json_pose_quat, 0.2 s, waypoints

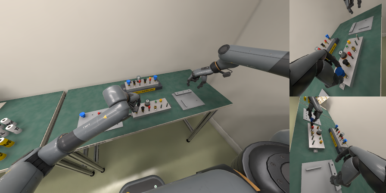R 542 -451 141, 2 3 -100, 66 75 4, 29, tips 17 15 123, 26 77 125, 6 44 75, -13 40 67. L 491 -51 84, 2 -3 -100, -80 60 -4, 11, tips 16 -26 123, 25 -63 125, 6 -45 64, -14 -43 57. Base. Head -14 45. Camera 129 -19 536, 69 -17 -71, -24 -97 0
{"right": {"position": [0.542, -0.451, 0.141], "rotation": [0.004, 0.353, 0.935, 0.019], "gripper": 0.029, "thumb": [0.017, 0.015, 0.123], "index": [0.026, 0.077, 0.125], "middle": [0.006, 0.044, 0.075], "ring": [-0.013, 0.040, 0.067]}, "left": {"position": [0.491, -0.051, 0.084], "rotation": [0.002, -0.447, 0.894, -0.019], "gripper": 0.011, "thumb": [0.016, -0.026, 0.123], "index": [0.025, -0.063, 0.125], "middle": [0.006, -0.045, 0.064], "ring": [-0.014, -0.043, 0.057]}, "base": [0.000, 0.000, 0.000], "head": [-0.239, 0.784]}

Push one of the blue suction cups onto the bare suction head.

{"right": {"thumb": [0.018, 0.015, 0.123]}, "left": {"position": [0.491, -0.051, 0.079], "gripper": 0.000, "thumb": [0.020, -0.046, 0.117], "index": [0.023, -0.043, 0.117], "middle": [0.006, -0.044, 0.064]}}
